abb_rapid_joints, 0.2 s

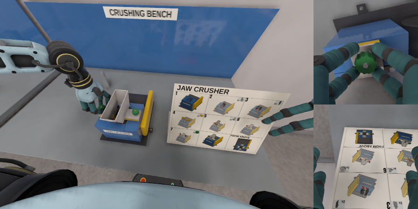R joints 90 99 -56 131 114 -115 -53, 284 -369 271, 0 0 -100, 0 100 0, 112, tips 19 -66 131, 19 66 131, -19 66 131, -19 -66 131. L joints -15 127 19 129 -61 69 30, 365 265 179, 0 0 -100, 97 -25 0, 15, tips 19 15 131, 19 -16 131, -19 -15 131, -19 15 131. Torso joints 629. Camera 126 6 542, 60 5 -79, 9 -100 0
T_ROB_R: MoveAbsJ [90.1,99.0,-56.3,130.7,113.6,-115.0,-53.1], vmax, fine, tool0;
T_ROB_R: g_MoveTo 111.7;
T_ROB_R: Set_thumb [18.6,-65.9,131.1];
T_ROB_R: Set_index [18.6,65.7,131.2];
T_ROB_R: Set_middle [-18.6,65.7,131.2];
T_ROB_R: Set_ring [-18.6,-65.7,131.2];
T_ROB_L: MoveAbsJ [-14.8,126.8,18.6,128.8,-60.6,68.9,29.8], vmax, fine, tool0;
T_ROB_L: g_MoveTo 15.0;
T_ROB_L: Set_thumb [18.6,15.5,131.0];
T_ROB_L: Set_index [18.6,-15.7,131.1];
T_ROB_L: Set_middle [-18.6,-15.2,131.1];
T_ROB_L: Set_ring [-18.6,15.4,131.2];
Set_torso [629.2];

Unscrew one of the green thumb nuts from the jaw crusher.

T_ROB_R: Set_thumb [18.6,-65.8,131.2];
T_ROB_L: MoveAbsJ [-15.8,125.3,20.0,128.9,-61.8,70.2,19.4], vmax, fine, tool0;
T_ROB_L: g_MoveTo 14.6;
T_ROB_L: Set_thumb [18.4,15.9,130.9];
T_ROB_L: Set_index [18.6,-15.4,131.0];
T_ROB_L: Set_middle [-18.6,-15.1,131.1];
T_ROB_L: Set_ring [-18.6,15.3,131.2];
